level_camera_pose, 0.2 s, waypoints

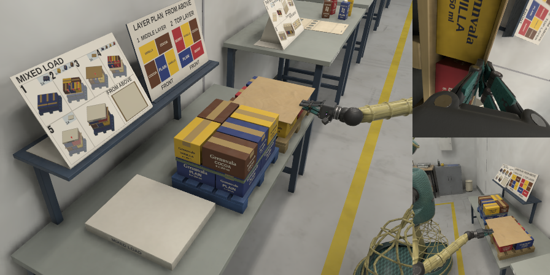R 470 885 1575, -87 0 49, 1 -100 0, 2. Base. Camera 1040, 0 56 83, 100 0 0
R618721644413500549501400500002 B500500500

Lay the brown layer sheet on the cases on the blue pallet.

R618720644413500549501400500000
